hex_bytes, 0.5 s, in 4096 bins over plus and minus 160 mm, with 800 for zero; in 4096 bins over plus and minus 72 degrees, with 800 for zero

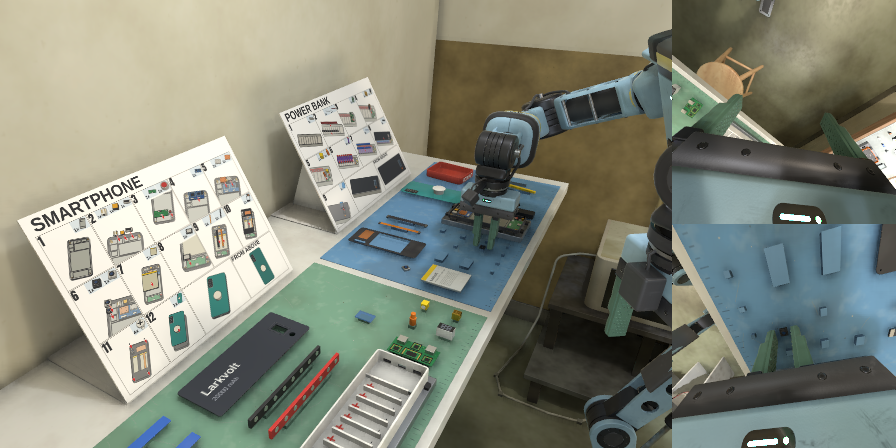R 320 573 1013, 0 100 0, -86 0 50, 20. L 317 377 416, 0 100 0, 8 0 -100, 110. Base. Camera 1418, 0 46 89, 100 0 0

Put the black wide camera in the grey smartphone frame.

7FE7F88197F5808800D16800800800800800800000800800800
